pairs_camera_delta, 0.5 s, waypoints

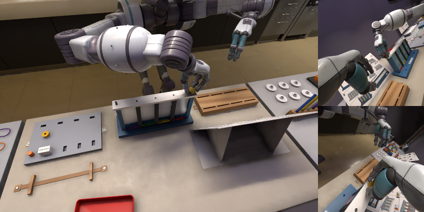R 138 -78 675, -1 62 79, 87 -38 30, 19, tips 21 36 153, 30 73 154, 5 77 154. L 340 -233 747, -19 89 42, 33 -35 88, 31, tips 21 -32 153, 30 -83 155, 6 -84 155. Camera 669, 2 -63 -78

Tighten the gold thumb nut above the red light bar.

R: position x=+3 y=+1 z=+0 rotation rx=-1.6 ry=+26.8 rz=+32.4 grip=-16 thumb thumb_x=+2 thumb_y=+18 thumb_z=-5 index index_x=-1 index_y=-13 index_z=-5 middle middle_x=+0 middle_y=-7 middle_z=-3 | L: position x=+1 y=+1 z=+0 rotation rx=+0.1 ry=+0.0 rz=+0.0 thumb thumb_x=+0 thumb_y=+0 thumb_z=+0 index index_x=+0 index_y=+0 index_z=+0 middle middle_x=+0 middle_y=+0 middle_z=+0
